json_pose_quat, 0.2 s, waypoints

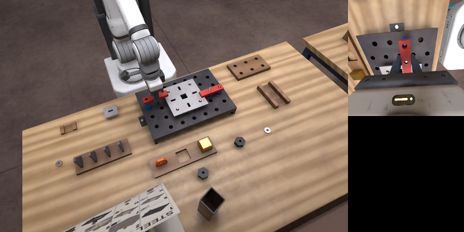R 385 26 882, 0 0 -100, -100 0 0, 26. Base. Camera 909 -76 1522, -53 17 -83, 38 92 -5
{"arm": {"position": [0.385, 0.026, 0.882], "rotation": [0.001, 0.707, -0.707, -0.001], "gripper": 0.026}, "base": [0.000, 0.000, 0.000]}

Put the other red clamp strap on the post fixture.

{"arm": {"position": [0.385, 0.026, 0.878], "gripper": 0.000}}
